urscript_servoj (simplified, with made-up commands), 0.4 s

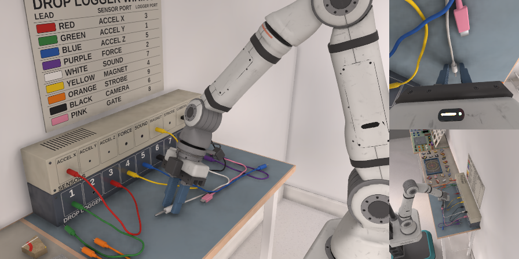R joints -14 13 128 42 34 -96, 460 183 835, 11 41 -91, -97 26 0, 25. Torso joints 350. Camera -14 752 1340, 54 -75 -39, -81 -58 0
servoj([-0.2401, 0.2229, 2.2404, 0.7336, 0.5858, -1.6686])
rq_move(197)
set_torso([0.350])

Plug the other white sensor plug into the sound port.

servoj([-0.2396, 0.2255, 2.2402, 0.7354, 0.5857, -1.6708])
rq_move(255)
